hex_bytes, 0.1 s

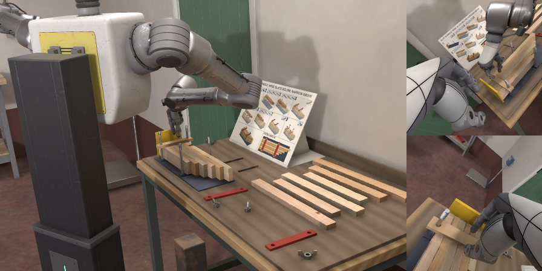R -157 586 1872, 0 100 1, -40 0 92, 15, tips 15 28 134, 17 70 136, 7 48 68, -11 47 60. L -345 403 1926, 2 99 -11, -99 0 -13, 39, tips 14 -23 134, 24 -78 136, 7 -79 136, -11 -79 131. Base. Camera 716, -2 31 95, 100 8 0

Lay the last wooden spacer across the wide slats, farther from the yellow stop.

74D6EE7827E982D90FD1F80080080080080080080080080D80080D81A8047FC7FE8008008009DC800800800800800800800800800800800800800800800
